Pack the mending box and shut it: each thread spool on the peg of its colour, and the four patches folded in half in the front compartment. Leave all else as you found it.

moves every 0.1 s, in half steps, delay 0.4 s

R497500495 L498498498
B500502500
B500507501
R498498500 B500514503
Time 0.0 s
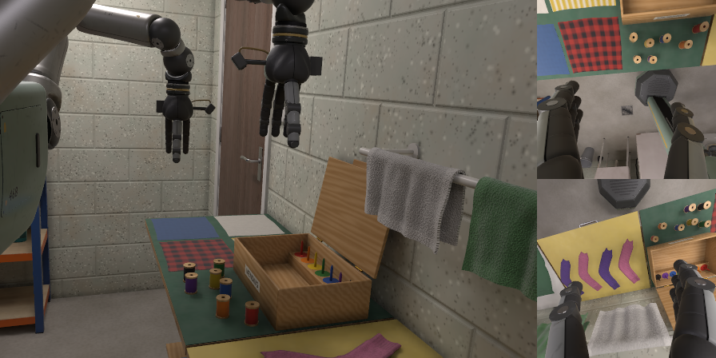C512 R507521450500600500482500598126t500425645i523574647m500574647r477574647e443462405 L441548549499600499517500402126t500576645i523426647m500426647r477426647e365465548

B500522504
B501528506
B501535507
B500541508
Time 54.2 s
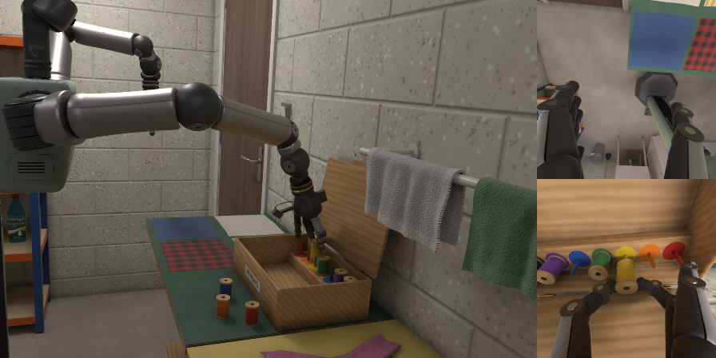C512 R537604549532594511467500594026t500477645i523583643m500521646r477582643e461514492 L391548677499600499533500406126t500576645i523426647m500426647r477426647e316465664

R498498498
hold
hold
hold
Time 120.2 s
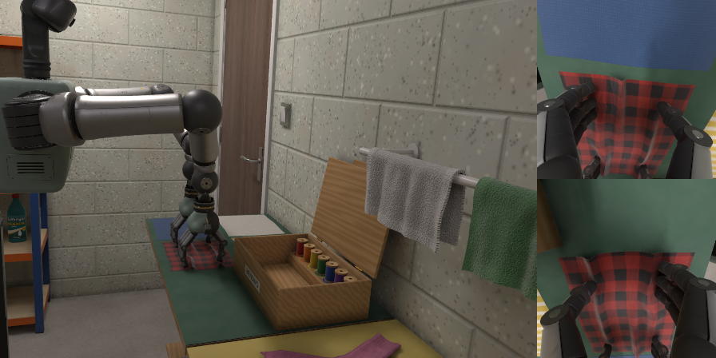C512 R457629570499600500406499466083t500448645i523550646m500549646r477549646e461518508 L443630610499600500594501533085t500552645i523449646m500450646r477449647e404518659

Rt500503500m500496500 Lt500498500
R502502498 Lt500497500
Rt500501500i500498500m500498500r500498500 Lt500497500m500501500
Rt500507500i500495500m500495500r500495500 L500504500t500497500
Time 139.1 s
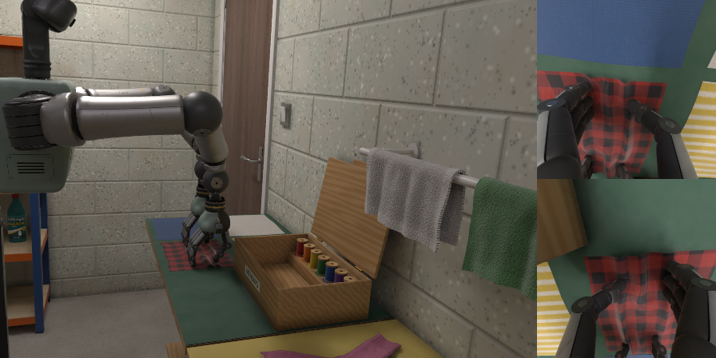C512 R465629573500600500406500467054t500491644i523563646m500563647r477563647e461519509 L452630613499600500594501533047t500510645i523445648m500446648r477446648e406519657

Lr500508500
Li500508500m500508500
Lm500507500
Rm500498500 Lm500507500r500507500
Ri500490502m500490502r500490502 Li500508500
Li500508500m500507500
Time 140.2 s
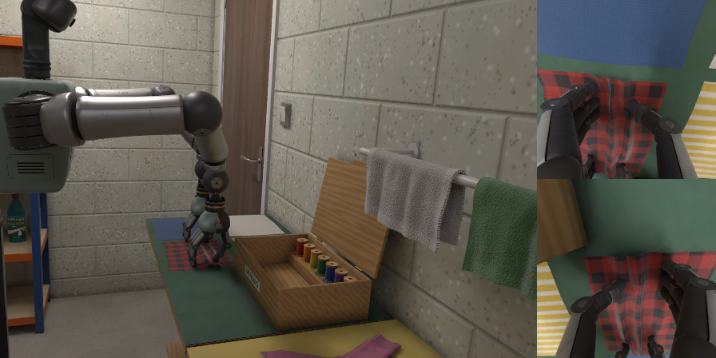C512 R464629573499600500406499467050t500490645i523557648m500557648r477558648e461519509 L451630613498600499594502533039t500510645i523452648m500454648r477453648e406519657

Ri500492500m500492500r500492500
Li500506499m500506499r500506499
Ri500493500r500493500 Li500505499m500506499r500506499
Ri500493500m500493500r500493500 Li500505500
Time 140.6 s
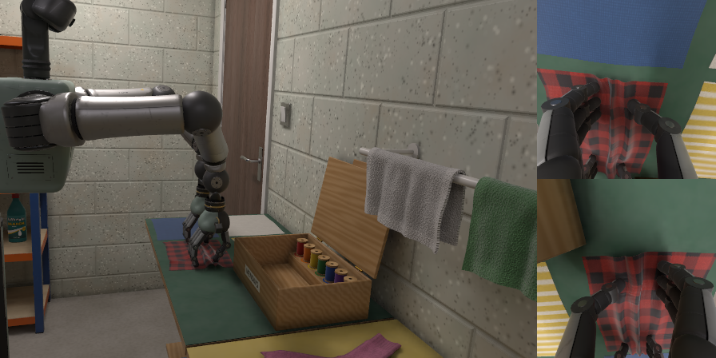C512 R464629572498600499406498466044t500489645i523551649m500551649r477552649e461519509 L451630613499600499594502533038t500510645i523454648m500455648r477454648e406519657

Lt500501500m500504500
Lt500502500
Ri500494500m500494500r500494500
Ri500510499m500510499r500510499 Lt500501500
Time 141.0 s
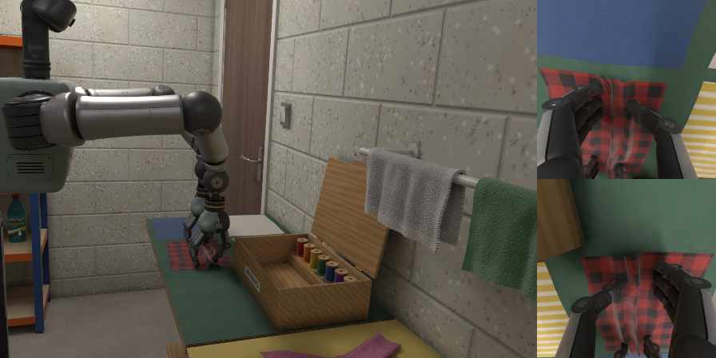C512 R464629572498600499406498466041t500490645i523548648m500548648r477549648e461519509 L452630613499600500594501533032t500509645i523459646m500459647r477459647e406519657

hold
Ri500510499m500510499
Rm500507499r500507499
Ri500507500m500506500r500505500
Rm500504500r500504500
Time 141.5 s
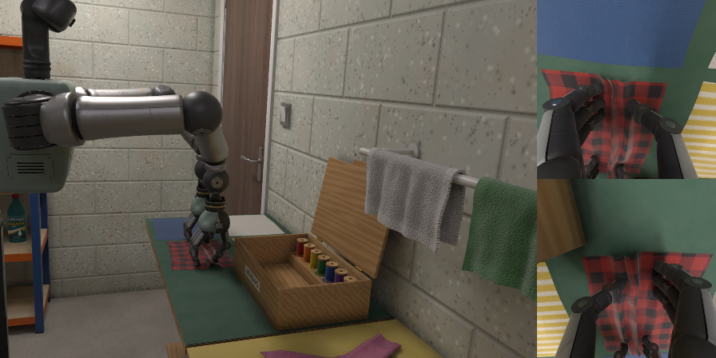C512 R465629573499600499406499467043t500490645i523550648m500551648r477552648e461519509 L452630613499600500594501533032t500510645i523459647m500461647r477462646e406519657

Rm500504500r500504500
Rm500504500r500504500
Ri500507499
Rm500503500r500503500
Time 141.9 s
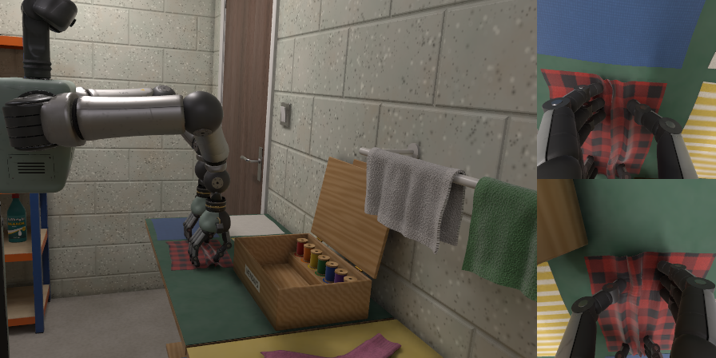C512 R465629573499600499406499466052t500491645i523552648m500560647r477561647e461519510 L452630613499600500594501533032t500510645i523459647m500461647r477462646e406519657

Rm500504500r500504500
hold
Ri500504500m500504499r500504499
Rm500504499r500504499
Ri500503500
Ri500503500
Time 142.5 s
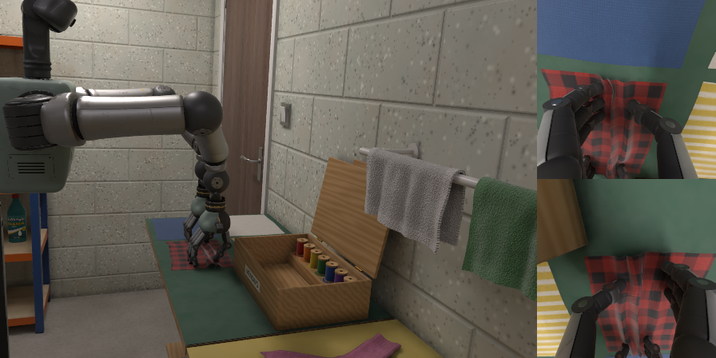C512 R465629573499600500406499467058t500490645i523558647m500566647r477566647e461519509 L452630613499600500594501533032t500510645i523459647m500461647r477462646e406519657

Rm500502500r500502500
Ri500503500m500502500r500502500
Ri500503500m500502500r500502500
Ri500503500m500503500r500503500
Ri500491502m500496501r500496501
Rm500490503r500490503
Rt500501500i500490502r500490503
Ri500490502m500490503r500490503
Ri500490501m500490502r500490502
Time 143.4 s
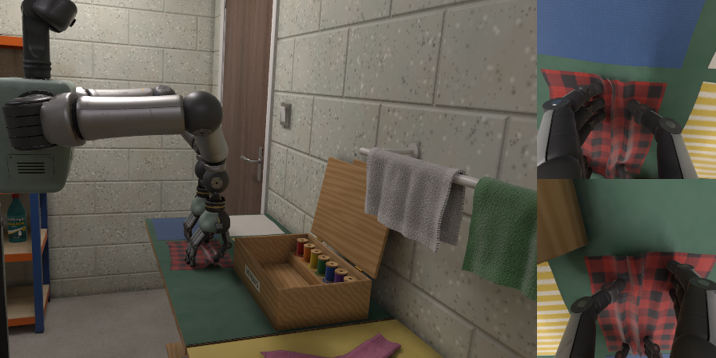C512 R465629573500600500406500467065t500490645i523565647m500573646r477574646e461519509 L452630613499600500594501533032t500510645i523459647m500461647r477462646e406519657

Ri500490501m500490502r500490502
Rt500501500i500490502r500491502
Ri500490501m500492501r500491502
hold
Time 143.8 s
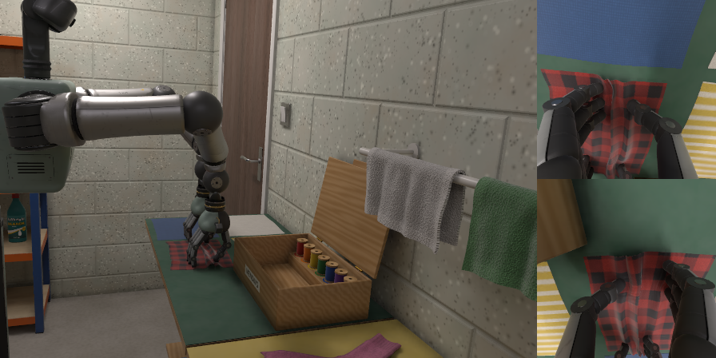C512 R464629573499600499406499467057t500489645i523558649m500563649r477565649e461518509 L452630613499600500594501533032t500510645i523459647m500461647r477462646e406519657

Ri500492501m500493501r500493501
Ri500492501m500493501
Ri500493500
Rr500494500
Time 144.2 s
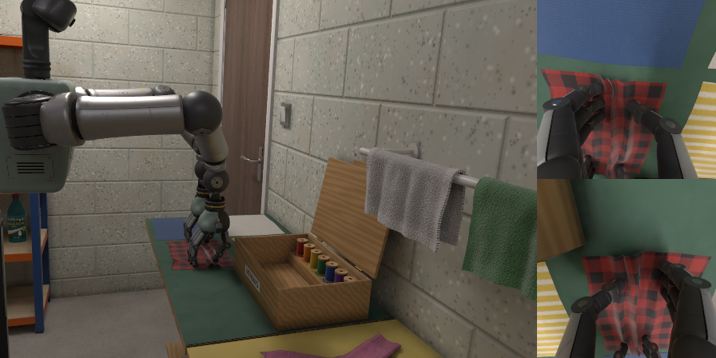C512 R464628572498600499406498466050t500489646i523552649m500557650r477558650e461519509 L452630613499600500594501533032t500510645i523459647m500461647r477462646e406519657

hold
Ri500493500r500493501
Rr500493501
Ri500493500
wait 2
Ri500494499
hold
